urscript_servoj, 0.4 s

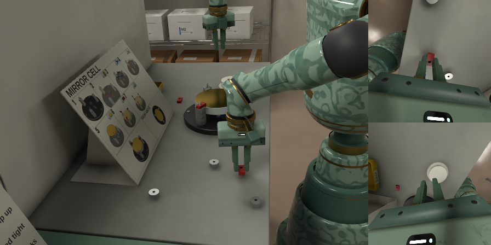R joints 88 73 -82 123 -128 112 88, 382 -331 160, 0 0 -100, -97 -26 0, 16. L joints 104 51 -127 113 102 -71 165, 412 268 29, 0 0 -100, 100 -10 0, 15. Torso joints 370. Base. Camera 553 1042 587, -1 -88 -48, -100 5 -8
servoj([1.5396, 1.2736, -1.4317, 2.1417, -2.2339, 1.9616, 1.5310]) # right
rq_move(218) # right
servoj([1.8150, 0.8987, -2.2149, 1.9650, 1.7857, -1.2347, 2.8853]) # left
rq_move(219) # left
set_torso([0.370])
set_base([0.000, 0.000, 0.0000])

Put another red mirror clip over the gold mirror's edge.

servoj([1.8702, 0.7568, -2.1442, 2.0688, 1.8607, -1.3205, 2.7331]) # left
rq_move(254) # left
set_base([0.000, 0.000, 0.0004])
